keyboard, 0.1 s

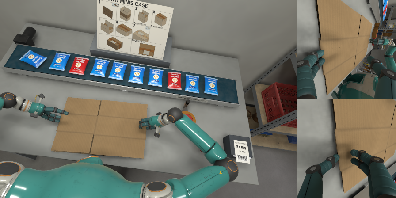R 85 925 306, -51 86 3, -86 -51 7, 27, tips 0 -26 147, 12 18 147, -12 18 147. L -355 898 339, 81 58 -5, 58 -81 -3, 106, tips 0 61 146, 12 -63 146, -12 -63 146. Base. Camera 1745, 10 88 46, 99 -11 0

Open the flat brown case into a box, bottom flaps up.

R> a2 r10 x15 thumb 0 1 0 L> x3
